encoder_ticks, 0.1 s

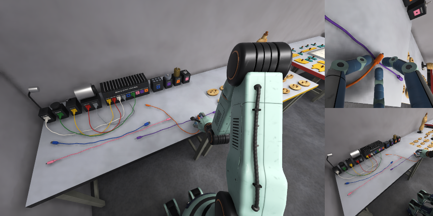R joints 30 36 141 -13 -61 61, 413 -221 31, 77 -27 -57, 2 -89 45, 21, tips 0 -25 147, 13 8 147, -13 8 147. Torso joints 255. Base. Camera 47 181 681, 62 -24 -75, -37 -93 0
2393,2459,3657,1899,1352,2740,21,0,-25,147,13,8,147,-13,8,147,255,0,0,2048

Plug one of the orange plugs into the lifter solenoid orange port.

2396,2470,3656,1896,1336,2766,21,0,-25,147,13,8,147,-13,8,147,255,0,0,2048
